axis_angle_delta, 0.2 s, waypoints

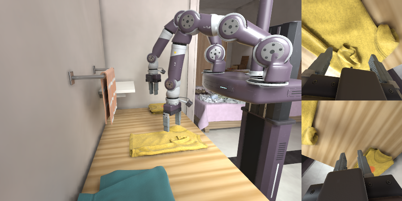R 395 -330 979, -1 1 -100, 63 -77 -1, 30. L 346 -47 859, 0 1 -100, -77 -64 0, 94. Base. Camera 567 709 1212, -14 -95 -26, -99 15 -3

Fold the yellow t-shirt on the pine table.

right position: 0.0 0.0 0.0
left position: -0.2 -0.7 1.1; rotation: 0.02 0.02 1.00 2.0; gripper: 9.4
base: 0.0 0.0 0.0
